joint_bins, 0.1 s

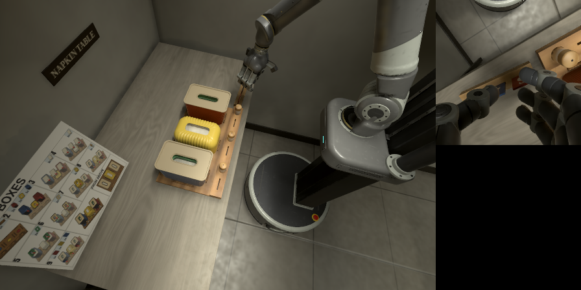R joints 23 26 -6 118 -3 41 -103, 479 -218 145, 3 2 -100, 53 85 3, 25, tips 0 -25 176, 30 23 178, 0 23 178, -30 23 178. Torso joints 780. Base. Camera 490 553 836, 7 -48 -88, -96 -26 7

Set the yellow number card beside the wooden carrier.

129 130 125 126 132 128 136 39 128 128 128 128 128 128 128 128 128 128 128 128 128 128 128 128
